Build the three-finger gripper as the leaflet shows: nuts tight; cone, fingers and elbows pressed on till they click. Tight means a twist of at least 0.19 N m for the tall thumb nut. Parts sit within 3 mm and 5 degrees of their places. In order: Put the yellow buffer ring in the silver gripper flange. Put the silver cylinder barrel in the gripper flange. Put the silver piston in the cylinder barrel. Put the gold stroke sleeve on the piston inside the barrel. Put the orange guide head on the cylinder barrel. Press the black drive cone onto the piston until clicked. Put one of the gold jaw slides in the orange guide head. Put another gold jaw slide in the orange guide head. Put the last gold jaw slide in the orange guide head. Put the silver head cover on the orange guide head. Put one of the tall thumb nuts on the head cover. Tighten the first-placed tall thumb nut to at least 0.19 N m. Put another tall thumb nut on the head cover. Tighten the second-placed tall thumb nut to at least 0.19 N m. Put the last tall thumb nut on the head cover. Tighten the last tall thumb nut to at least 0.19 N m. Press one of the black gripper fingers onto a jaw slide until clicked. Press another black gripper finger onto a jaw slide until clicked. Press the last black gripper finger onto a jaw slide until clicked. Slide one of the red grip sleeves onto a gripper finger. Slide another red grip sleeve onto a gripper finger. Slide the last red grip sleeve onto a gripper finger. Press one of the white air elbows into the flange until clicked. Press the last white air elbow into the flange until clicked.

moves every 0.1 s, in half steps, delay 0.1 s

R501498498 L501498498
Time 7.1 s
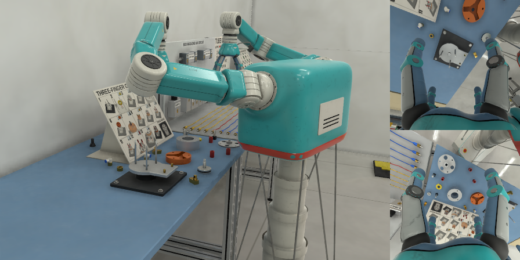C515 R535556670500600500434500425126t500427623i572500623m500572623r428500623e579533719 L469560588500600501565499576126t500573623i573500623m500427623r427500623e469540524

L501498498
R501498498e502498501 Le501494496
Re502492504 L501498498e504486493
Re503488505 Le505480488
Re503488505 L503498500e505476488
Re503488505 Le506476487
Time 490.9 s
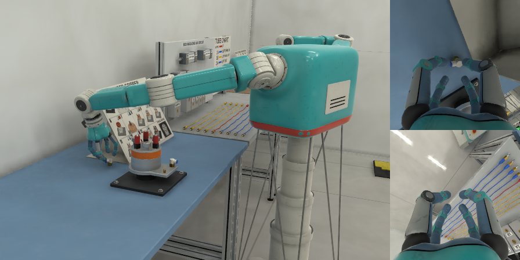C515 R607579747500600501413500549027t500480623i520500623m500520623r480500623e679529755 L422626601522595521501478598040t500527623i527500623m500473623r473500623e477559564

L509520505
L503508503
hold
R501496498
hold
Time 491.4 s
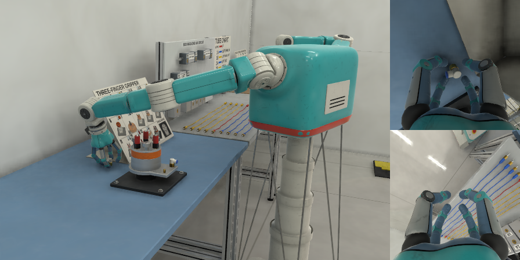C515 R607579748500600501413500549027t500480623i520500623m500520623r480500623e679529755 L424631602521595521500478598040t500527623i527500623m500473623r473500623e477561565

Lt500495500i497500500m500504500r504500500
Lt500494500i496500500m500505500r505500500
Lt500494500i496500500m500505500r505500500
Lt500494500i496500500m500505500r505500500
Lt500494500i496500500m500505500r505500500
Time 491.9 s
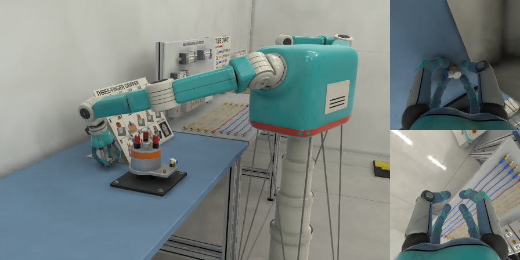C515 R607579747500600501413500549027t500480623i520500623m500520623r480500623e679529755 L424631603521595521500478598030t500520623i523500623m500477623r477500623e477561565

Lt500494500i496500500m500505500r505500500
Lt500494500i496500500m500506500r505500500
Lt500494500i496500500m500506500r505500500
Lt500494500i495500500m500506500r505500500
Lt500499499i495500500m500501499r505500500
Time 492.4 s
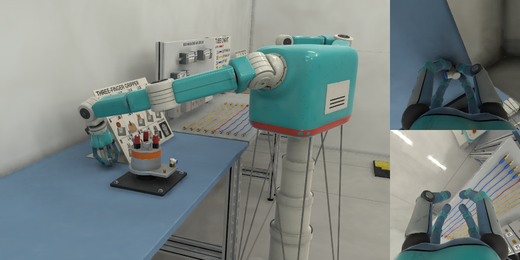C515 R607579747500600501413500549027t500480623i520500623m500520623r480500623e679529755 L424631602521595521500478598015t500512624i518500623m500484624r484500623e477561565

L501496498t500500499i495500500r506500500
L501490498i495500500r501500500
L501484498t500497499i499500499m500503499r503500498
L497476497t500491496i490500494m500512495r512500493
L494468492t500485492i481500488m500521489r520500488
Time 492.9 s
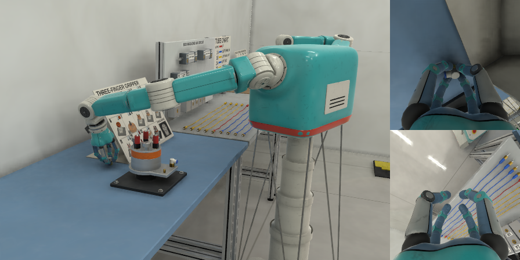C515 R607579747500600501413500549027t500480623i520500623m500520623r480500623e679529755 L424628602521595521500478598012t500511623i514500623m500485623r488500623e477560564

L491466487t500483490i477500485m500525485r524500485
L491470487
L495480490
hold
hold
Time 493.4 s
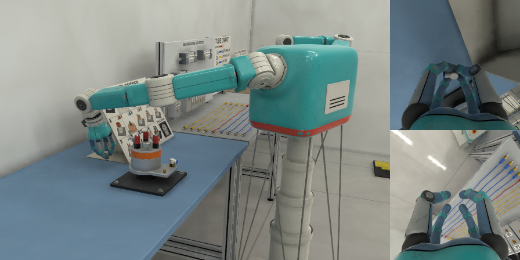C515 R607579747500600501413500549027t500480623i520500623m500520623r480500623e679529755 L422623600521595521500478598010t500509623i513500622m500486623r490500622e476557563

hold
L502486491500498500500
L504474480498492499500
L510452464494482498500
L521434452493472496500
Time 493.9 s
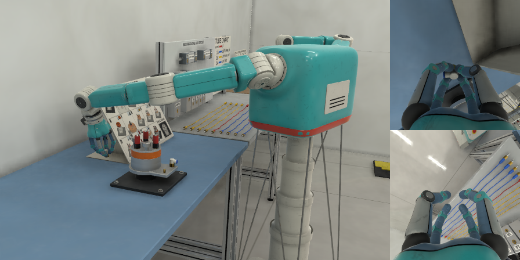C515 R607579747500600501413500549027t500480623i520500623m500520623r480500623e679529755 L422619597521595521496479598010t500509623i513500622m500486623r490500622e477556560

L540420447490456496500
L559416450486442498500
L570414452483434498500
L573416452484430500500
L580424447486424501500i478499486r521499486
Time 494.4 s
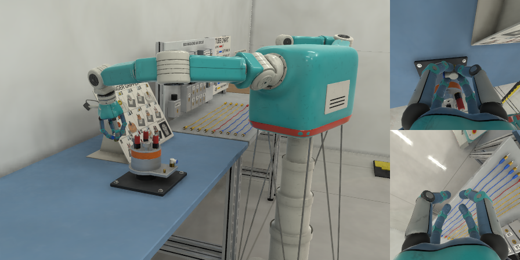C515 R607579747500600501413500549027t500480623i520500623m500520623r480500623e679529755 L436598584512598518450490586010t500509623i513500622m500486623r490500622e486537538

L585434444486420501500
L589450442489414501500
L593466441490408502500t500486491i478499486m501524485r521499486e602376493
L595484439495408503500i478499485m501524485r521499486e601392505
L593500441496408505500i477499485m501524485r521499486e593408517
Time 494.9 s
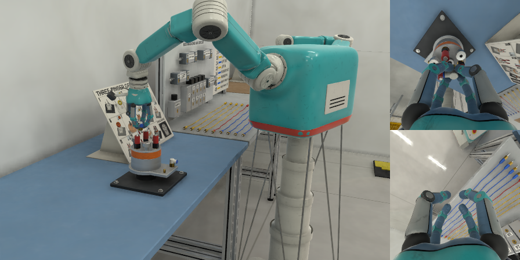C515 R607579747500600501413500549027t500480623i520500623m500520623r480500623e679529755 L458586570497599512404494526010t500509622i513500622m500486623r490500622e510502528

L588524444498414506500i477499485m501524485r521499486
R500498500 L577546450500424506500i478499485m501524485r521499486
L554558465502444504500i478498485m501524485r521498486
L531558479502466504500t500488493i481498488m501521488r518498489
L516544490502484501500t500491495i484498491m501518490r514498492
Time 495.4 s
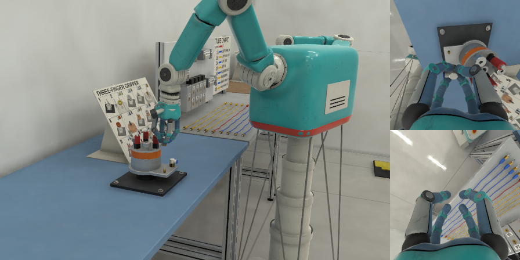C515 R607579747500600501413500549027t500480623i520500623m500520623r480500623e679529755 L478598557485599506409488460010t500509622i513500622m500485623r490500622e521485538

L508526494502492501500i484498491m501519490r514498492
L505512497i484498491m501519490r514498492
L503502500i483498490m501519489r514498492
Li483498490m501519489r514498492
Li483498490m502519489r514498492
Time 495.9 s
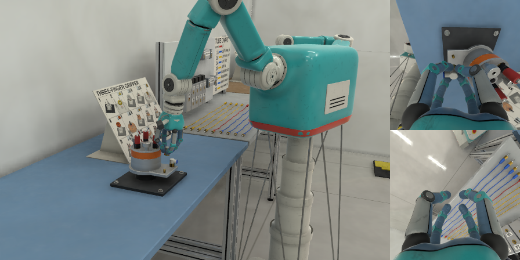C515 R607579747500600501413500549027t500480623i520500623m500520623r480500623e679529755 L479602556484598506411488457010t500509623i513500622m500485623r490500622e517485540

Li483498490m502519489r514498492
Li483498490m502519489r514498492
L497502500498500499500i483498490m502519489r514498492
L492510503497502497500i483498490m502519489r514497492
L490522505495502496500i483498490m502519489r514497492
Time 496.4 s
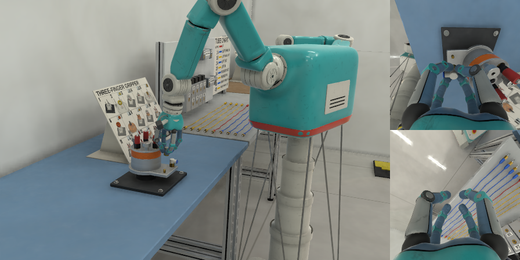C515 R607579747500600501413500549027t500480623i520500623m500520623r480500623e679529755 L478603556484599506410488457010t500509623i513500622m500485623r490500622e517486540

L493538502i483497490m502519489r514497492
L497540500i483497490m502520489r514497492e457526513
L500528500i483497490m502520489r514497492e473522503
L500514500i483497490m502520489r514497493e487512500
Li483497490m502520489r514497493e496506499
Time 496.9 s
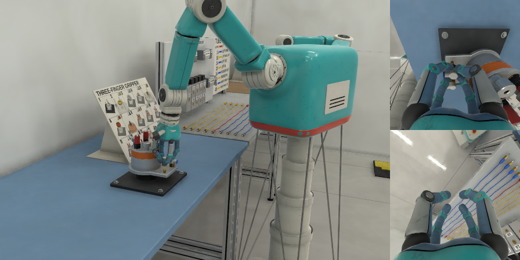C515 R607579747500600501413500549027t500480623i520500623m500520623r480500623e679529755 L477612557486599504410489458010t500509623i513500622m500485623r490500622e507491542

Li483497490m502520489r514497492
Li483497490m502520489r514497492
Li483497490m502520489r514497492
L503500500i483497490m502520489r514497492
L503504500i483497490m502520488r514497492e497508492
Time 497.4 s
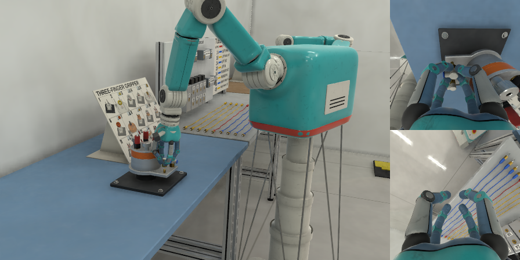C515 R607579747500600501413500549027t500480623i520500623m500520623r480500623e679529755 L477612557486599504410489458010t500509623i513500622m500485623r490500623e506492542

L502508501i483497490m502520488r514497492e499512483
L500508500i483497490m502520488r514497492e499514480
L501508498t501491495i482497490m502520488r514497492
L498506499t501491495i482497490m502520488r514497492
L500506500t501491495i482497490m502520488r514497492
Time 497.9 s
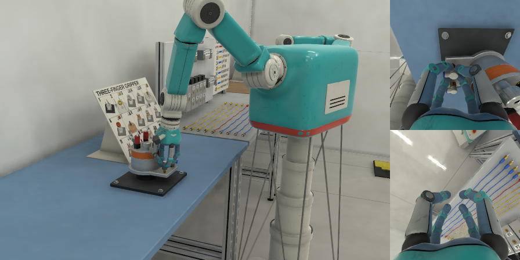C515 R607579747500600501413500549027t500480623i520500623m500520623r480500623e679529755 L477615557486599504410489458010t500509623i513500622m500485623r490500623e506496539

Lt501491495i482497489m502520488r514497492
Lt501491495i482497489m502520488r513497492
Lt501491495i482497489m502520488r513497492
Lt501491495i482497489m502520488r513497492
L501500498t501491495i482497490m502520488r513497493
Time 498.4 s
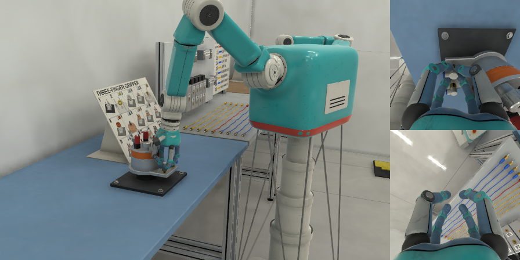C515 R607579747500600501413500549027t500480623i520500623m500520623r480500623e679529755 L477616557486599504410489458010t500509623i513500622m500486623r489500622e505496538

L501504498t501491495i482497489m502520488r513497493
L500508500t501491495i482497489m502520488r513497493
L500510500t501491495i482497489m502520488r513497493
L500506500t501491495i482497489m502520488r513497493
L501504498t501489494i480497488m502521488r516497491
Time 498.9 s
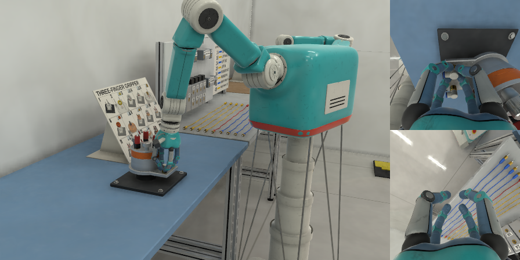C515 R607579747500600501413500549027t500480623i520500623m500520623r480500623e679529755 L477618557486599504410489458010t500510623i513500622m500486622r489500623e505498537

Lt501487492i478497486m503523486r518497489
Lt501486491i477497484m503524484r520496487
Li477497485m503524485r520496488
Lt500493496i488498493m501513493r511498494
Lt500500501i500500501m500500501r500500501
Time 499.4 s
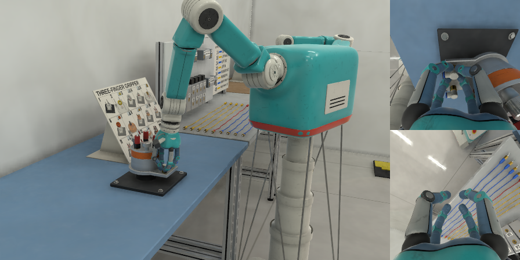C515 R607580747500600501413500549027t500480623i520500623m500520623r480500623e679529755 L477618557486599504410489458010t500509622i512500622m500486622r490500622e505498537

Lt500502500i501500500m500499500r498500500
Lt500506501i504500501m500496501r495500501
Lt500505500i502500500m500498500r495500500
Li500500501m500501500r496500500
L502494501t500502500
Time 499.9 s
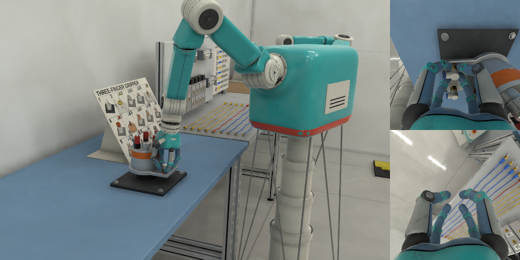C515 R607579747500600501413500549027t500480623i520500623m500520623r480500623e679529755 L477618557486599504410489459018t500514623i516500622m500483623r486500623e505499536

L502478501
L504454498
L505430497r499500501e545440521
L508414497e572442499
L511412496e585454481
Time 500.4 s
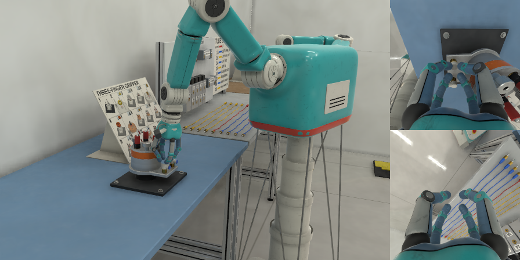C515 R607580748500600501413500549027t500480623i520500623m500520623r480500623e679529755 L478608557486599504410488458018t500516623i516500623m500484623r485500623e509491540

L510424495e578468480
L507448498501502498500e558486479
L503470500e537500479
L500486500e516504487
Le504502495
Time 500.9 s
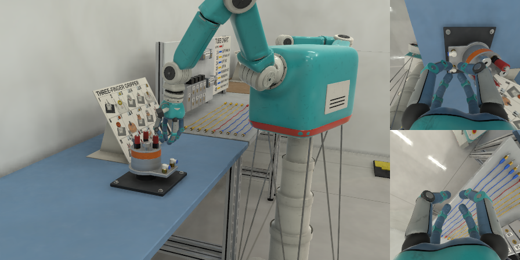C515 R607579747500600501413500549027t500480623i520500623m500520623r480500623e679529755 L480593556486599505410489458018t500516623i516500623m500484623r484500624e527484535

hold
hold
hold
hold
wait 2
L501488508497506500500t500508500i508500500m500492501r492500500e505502494
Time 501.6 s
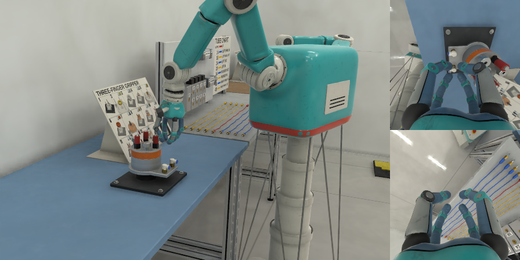C515 R607579747500600501413500549027t500480623i520500623m500520623r480500623e679529755 L480593556486599505410489458018t500516623i516500623m500484623r484500624e527484535

L501478520497516500500t500516500i516500500m500484501r484500500e513504485
L505464544496532499500t500522500i523500500m500477500r477500500e514508483
L508456567493546499500e508518475
L509454587491562498500e486526477
L510456599490572496500e458532485
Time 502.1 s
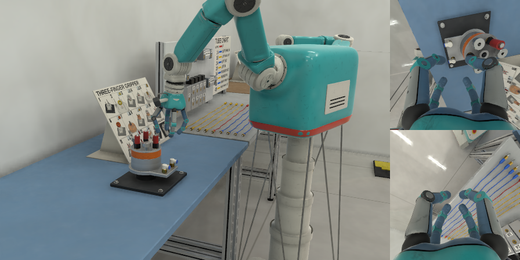C515 R607580747500600501413500549027t500480623i520500623m500520623r480500623e679529755 L481587565488599504403489479058t500537623i535500624m500465623r465500624e530486531

L511462607490578496500
L511468607493576496500
L508478592494564495500
L507484575495554496500
L506488566497548497500
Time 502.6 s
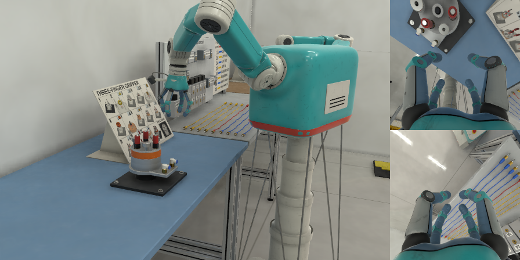C515 R607580747500600501413500549027t500480623i520500623m500520623r480500623e679529755 L484578595494600501413494549066t500539623i540500623m500460623r460500624e506505529

L506490569497548497500e392648531
L507496575497552497500e394652562
L507500572497550497500e417614581
L507502553497536497500
L505500531498522499500
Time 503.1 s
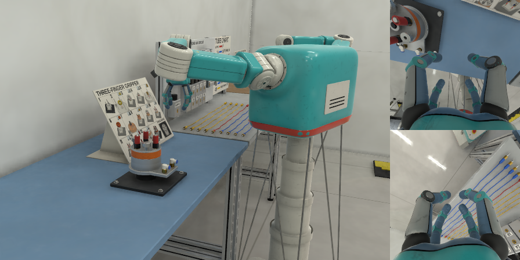C515 R607579748500600501413500549027t500480623i520500623m500520623r480500623e679528755 L485578613497600499443499582066t500539623i540500623m500460623r460500624e483537544

L504498511
hold
L501498498500500500500
hold
L501496498
